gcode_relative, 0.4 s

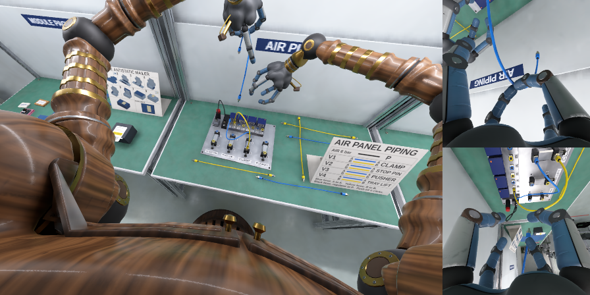R 769 -5 344, 0 54 -84, -64 64 41, 70, tips 0 -44 179, 45 0 179, 0 45 178, -45 0 179. L 840 92 572, 59 -23 -77, -16 90 -40, 0, tips 0 7 164, 115 0 177, 0 -10 163, -116 0 177. Base. Camera 105 18 875, 48 13 -87, 25 -97 0

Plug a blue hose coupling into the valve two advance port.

T1 G91 G1 X0.5 Y-0.2 Z0.3 A0.0 B0.0 C0.0 S69.9
T2 G91 G1 X-0.8 Y-0.7 Z-0.2 A0.0 B0.1 C-0.5 S0.0
